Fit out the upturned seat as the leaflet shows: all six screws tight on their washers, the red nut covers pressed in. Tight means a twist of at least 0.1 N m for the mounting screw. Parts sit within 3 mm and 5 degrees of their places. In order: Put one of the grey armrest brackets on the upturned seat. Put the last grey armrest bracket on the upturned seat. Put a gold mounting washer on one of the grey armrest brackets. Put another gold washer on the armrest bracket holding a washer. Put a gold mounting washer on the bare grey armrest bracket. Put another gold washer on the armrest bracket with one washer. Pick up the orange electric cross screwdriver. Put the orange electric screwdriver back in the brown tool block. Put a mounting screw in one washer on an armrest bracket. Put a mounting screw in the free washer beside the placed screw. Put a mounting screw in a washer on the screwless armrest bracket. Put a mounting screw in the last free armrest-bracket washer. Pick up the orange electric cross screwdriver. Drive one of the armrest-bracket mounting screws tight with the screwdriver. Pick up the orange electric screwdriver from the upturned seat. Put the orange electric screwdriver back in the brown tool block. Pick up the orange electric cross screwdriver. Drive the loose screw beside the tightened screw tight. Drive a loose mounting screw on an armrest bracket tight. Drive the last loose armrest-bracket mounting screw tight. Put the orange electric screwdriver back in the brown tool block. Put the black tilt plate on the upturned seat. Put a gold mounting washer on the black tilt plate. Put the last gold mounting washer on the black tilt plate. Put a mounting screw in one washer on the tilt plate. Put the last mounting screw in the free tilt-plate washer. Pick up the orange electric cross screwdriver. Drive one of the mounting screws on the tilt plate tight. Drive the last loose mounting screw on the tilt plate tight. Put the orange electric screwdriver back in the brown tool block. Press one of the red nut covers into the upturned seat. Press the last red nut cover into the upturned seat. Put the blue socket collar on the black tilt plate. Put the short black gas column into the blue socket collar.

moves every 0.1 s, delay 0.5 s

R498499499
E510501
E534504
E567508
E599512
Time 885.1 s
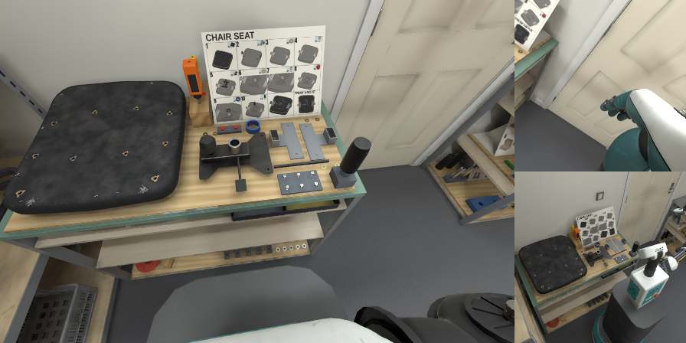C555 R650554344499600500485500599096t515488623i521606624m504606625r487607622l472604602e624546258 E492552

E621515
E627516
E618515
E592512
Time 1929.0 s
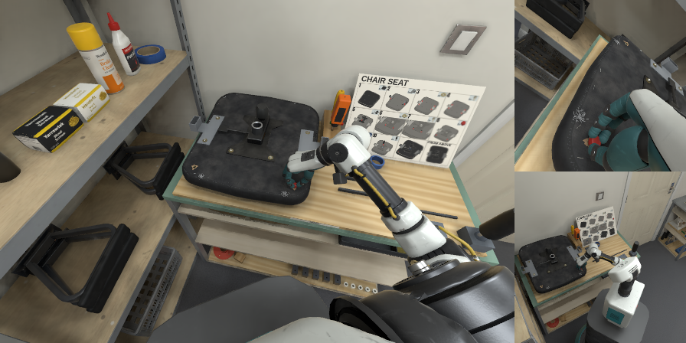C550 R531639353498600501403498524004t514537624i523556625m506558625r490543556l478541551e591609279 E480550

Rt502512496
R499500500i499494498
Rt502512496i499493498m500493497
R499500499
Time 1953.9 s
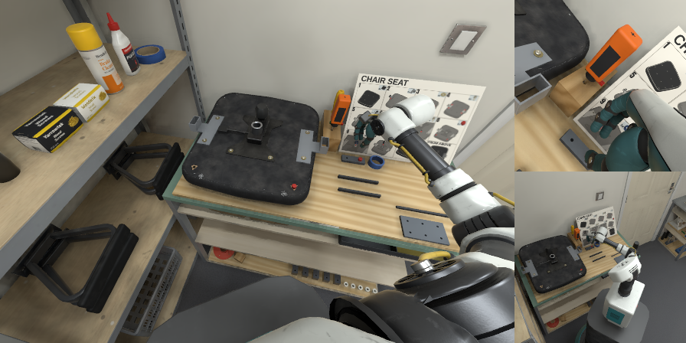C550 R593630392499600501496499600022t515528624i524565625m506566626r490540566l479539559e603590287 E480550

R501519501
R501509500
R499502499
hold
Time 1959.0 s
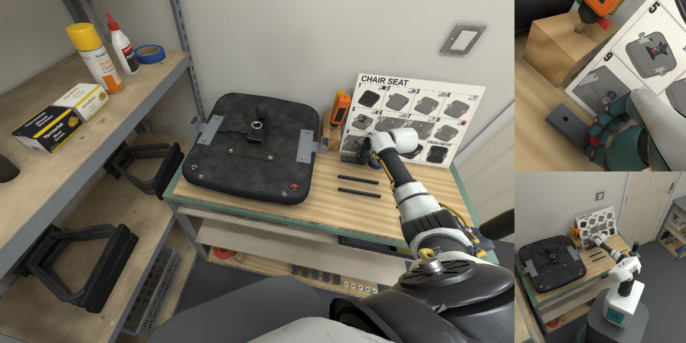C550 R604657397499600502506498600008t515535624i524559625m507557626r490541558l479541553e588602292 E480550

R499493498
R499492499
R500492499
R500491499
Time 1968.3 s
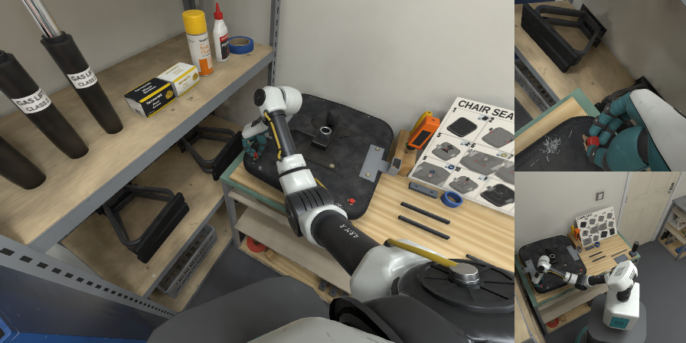C551 R502638386510599495403510521007t515535624i523559625m506556626r490542558l478541552e532607310 E480550

R499500499
hold
R500500499r500500501l501500501
R500500498t499500500l501499502
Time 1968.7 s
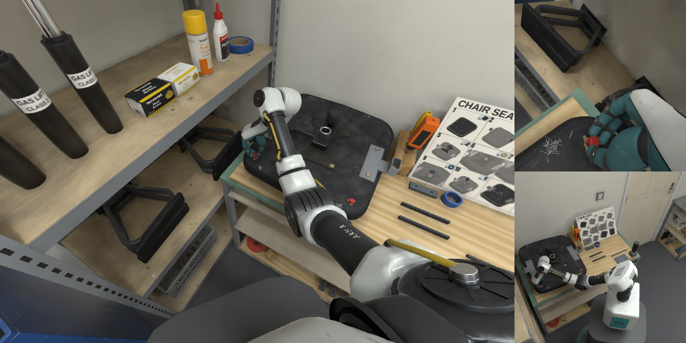C551 R501639386510599495403510521007t515535624i523559625m506556626r490542558l478541552e532607309 E480550

Rr500500502
R499501498
Rt500501500
hold
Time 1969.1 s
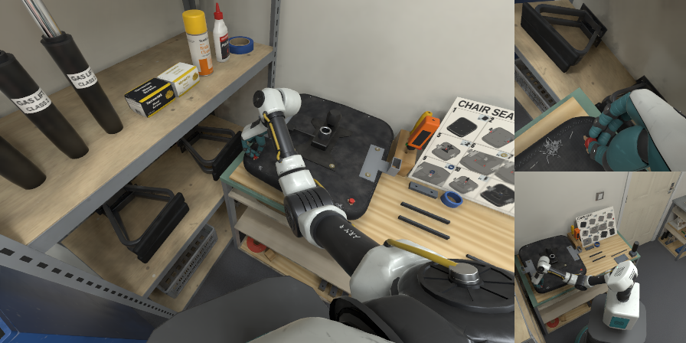C551 R501640386510599495403510521001t516540623i523557624m506554625r490542558l478541552e532607309 E480550

Rt501500500
hold
Rm500499500
Ri500500501
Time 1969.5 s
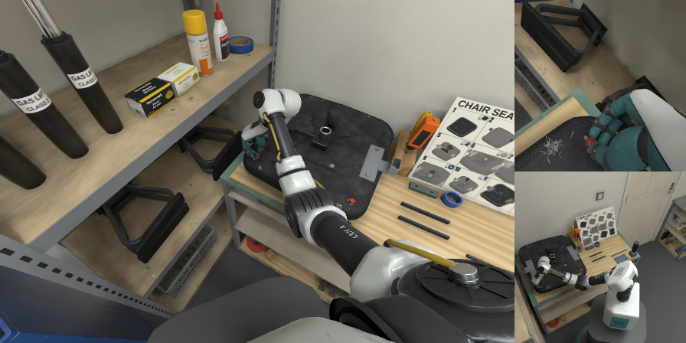C551 R501640386510599495403510521001t515540623i523557624m506554625r490542560l479540554e532607309 E480550

R500496499t500498500i501501501m500502500r500499502l500500502
R500494499500500501500t500494501i501504501m500506501r500499504l500499504
R501491499501500503500t500492501i501505500m501508500r500499505l500499505
R502489498502500505500i500504500r500499504
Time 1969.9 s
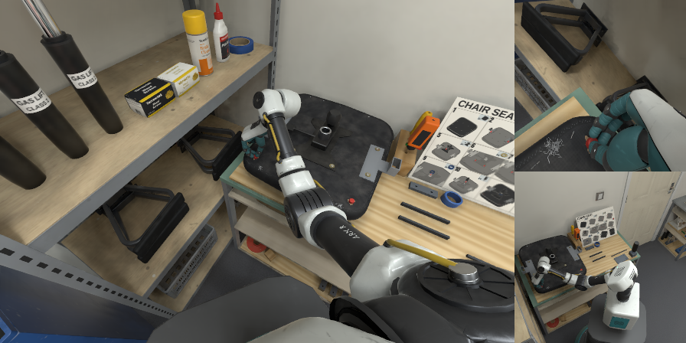C551 R501640386510599495403510521000t515540623i523557624m506554625r490542560l479540554e532608309 E480550

R502489498503500505500m500504500
R502491498503499505500
R501493499502499504500
R500496499501500503500
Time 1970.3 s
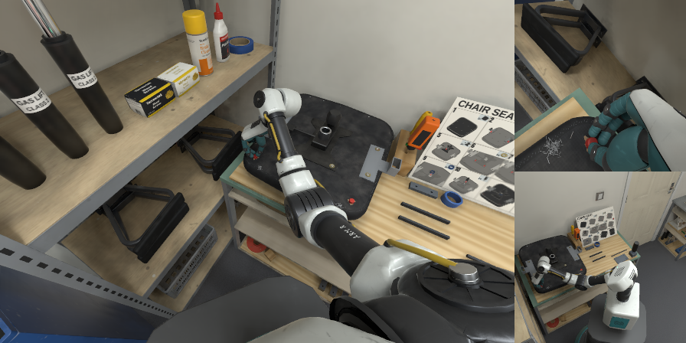C551 R501639386509600495403509521006t515537624i524559625m506557625r490541563l479539557e532607309 E480550

R499497499501500502500
R500498499
hold
hold
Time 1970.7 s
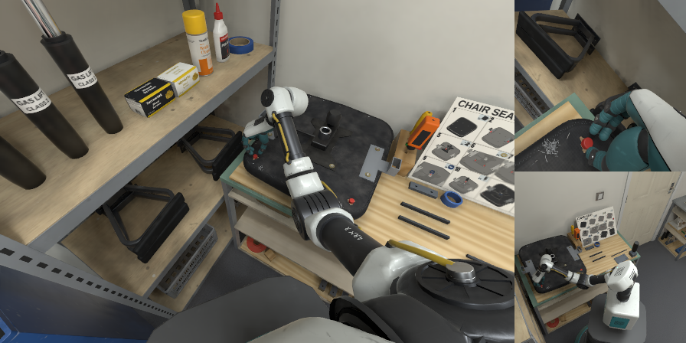C551 R502636386502600499402502520015t515532624i524562625m506562625r490540566l479539559e536609308 E480550

hold
Rt504501501i501505501
Rt526512497i503526501m501513504r500499507l500500501
Rt545530485i503556492m501546504r498508533l500498513
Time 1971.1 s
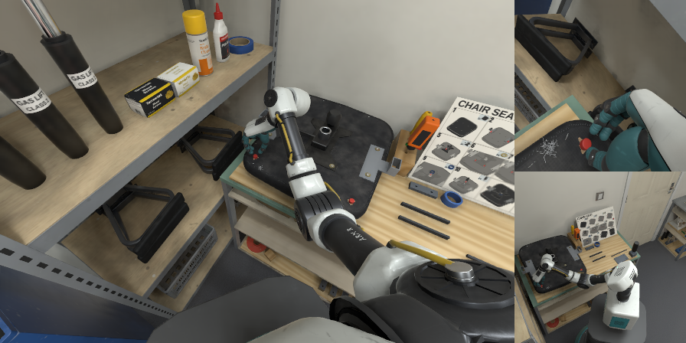C551 R502635386499600500402499520015t515532624i524562625m506562625r490540566l479539559e538609308 E480550

Rt545547469i502563481m499572490r495549553l492521540
Rt522555458i500554472m498568479r492593533l482564538
Rt497546463i500529478m497542478r493591502l480579514
Rt488528477i500513488r499555482l485561489
Rt491509493i499500500m499503497l495524486
Rt498494505i493478519m499478513r501495503
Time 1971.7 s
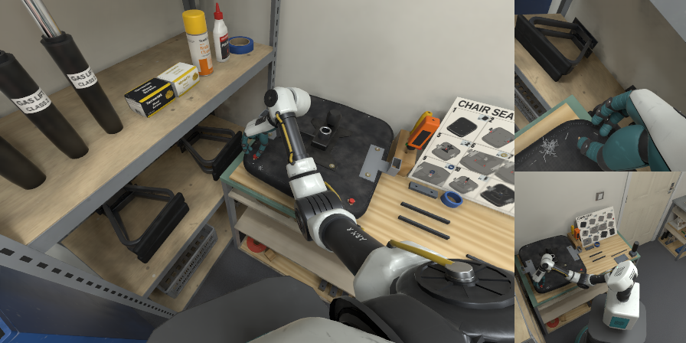C551 R502635386499600500402499520026t541542622i526588626m507579630r491539577l479538563e538609308 E480550

Rt496479512i490445529m500431514r502454517l503479511
Rt485465513i492420523m501404481r505413497l512440508
Rt472457503i497430508m502423455r507415460l518426482
Rt470461496i500463498m501465454r505449451l515445461
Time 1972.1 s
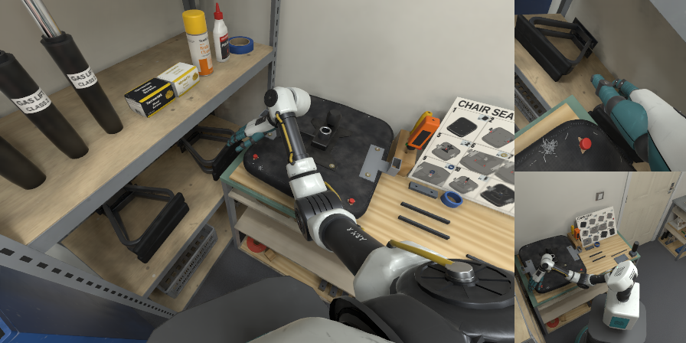C551 R502635386499600500402499520028t561601576i527641599m504647609r482635606l459613595e538609308 E480550

Rt480476494i500489498l510480464
Rt489490497i500498499m501499492l504497482
Rt496498496i500497499r500500494l501500493
R499499499t497497497i501495498
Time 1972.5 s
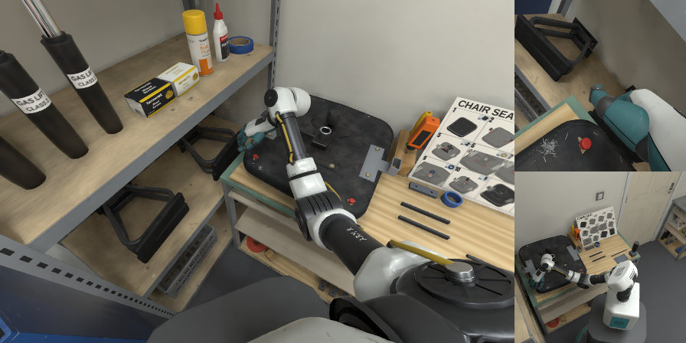C551 R502635386499600500402499520000t552584587i517590628m504579621r485590620l463593602e538609308 E480550

R499501499i500496499r500501496
R499503499
R500504498i500499500
R500503498
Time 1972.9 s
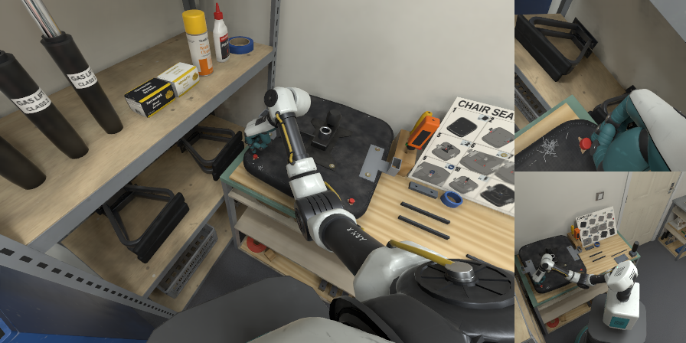C551 R502635386499600500402499520000t524547583i517553626m506544575r490540571l478539563e538609308 E480550

R499502499
R499502499
hold
R500500499
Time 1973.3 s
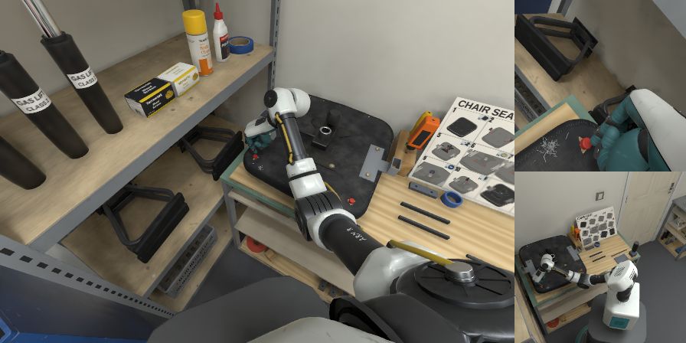C551 R502636386499600500402499520000t521544580i517549625m506543574r490540566l478539560e538609308 E480550

hold
R500500499
hold
R499500498
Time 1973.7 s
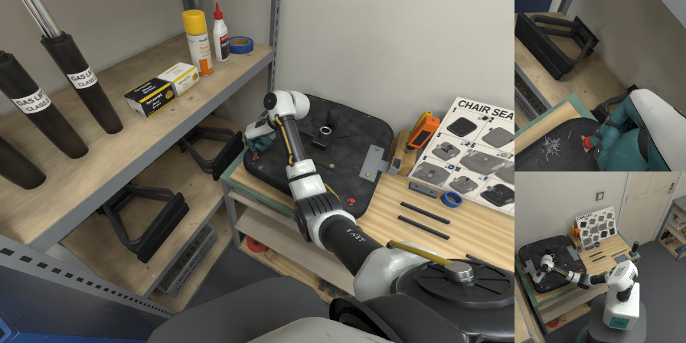C551 R502638386499600500402499520000t521544580i517548625m506543574r490540566l478539560e538610307 E480550

hold
R499501498
R499501499
R499501499
